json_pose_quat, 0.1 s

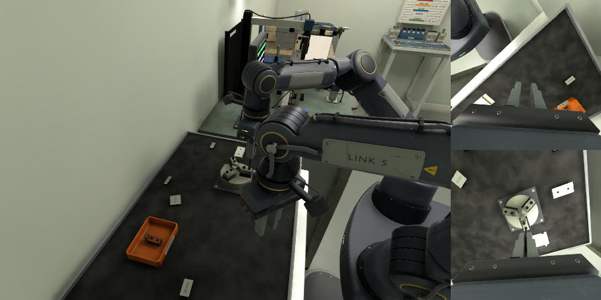R 495 98 1083, 0 0 -100, 4 -100 0, 4. L 348 317 1101, 0 0 -100, 48 88 0, 20. Base. Camera 260 633 1530, 41 -68 -60, -85 -53 3
{"right": {"position": [0.495, 0.098, 1.083], "rotation": [0.001, -1.000, -0.020, -0.001], "gripper": 0.004}, "left": {"position": [0.348, 0.317, 1.101], "rotation": [0.002, -0.249, -0.969, 0.000], "gripper": 0.020}, "base": [0.000, 0.000, 0.000]}

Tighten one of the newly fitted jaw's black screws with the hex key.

{"right": {"position": [0.494, 0.098, 1.083], "rotation": [0.000, -0.976, 0.219, -0.001], "gripper": 0.000}}
